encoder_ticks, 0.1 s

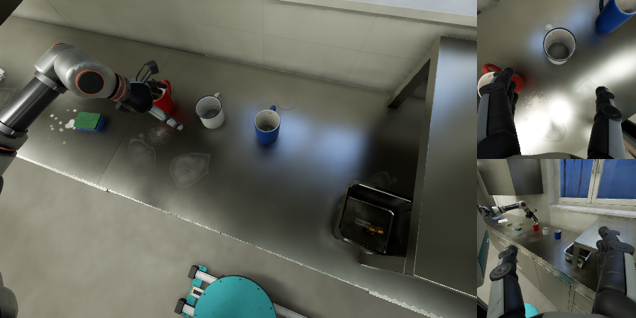R joints 0 30 59 138 -59 89 -114, 289 -307 417, 54 84 -8, 84 -54 5, 126, tips 0 -75 145, 23 74 147, 0 74 147, -23 74 147. L joints 2 76 5 95 -97 74 -105, 523 537 168, 40 -13 -91, -32 -95 0, 126, tips 0 76 145, 23 -74 147, 0 -74 147, -23 -74 146. Torso joints 805. Camera 403 96 712, 20 30 -93, 63 -77 -11
2048,2384,2714,3623,1373,3063,756,126,0,-75,145,23,74,147,0,74,147,-23,74,147,2074,2909,2099,3129,939,2886,851,126,0,76,145,23,-74,147,0,-74,147,-23,-74,146,805

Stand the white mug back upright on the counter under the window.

done
